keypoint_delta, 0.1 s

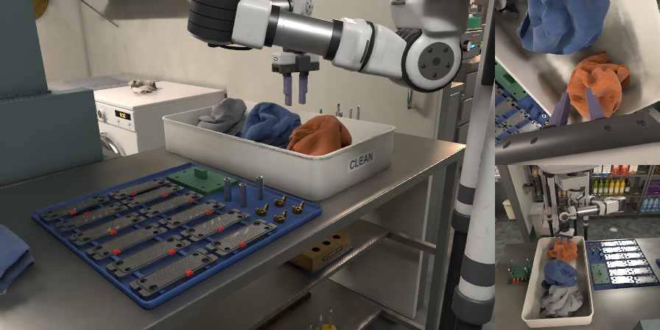R 117 207 1086, 0 100 1, 91 0 41, 30. Base. Camera 403, -1 33 94, 100 3 0

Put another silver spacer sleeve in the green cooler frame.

R467505442501500496501500496 B500500500
